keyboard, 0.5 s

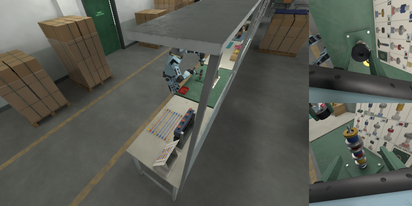R 689 1258 2043, 89 32 33, 35 0 -94, 88. L 782 1184 2166, 19 98 -7, 52 -16 -84, 38. Base. Camera 2272, -5 69 72, 100 7 0

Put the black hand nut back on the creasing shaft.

L> a4 f1 s23 q17 j5 x6
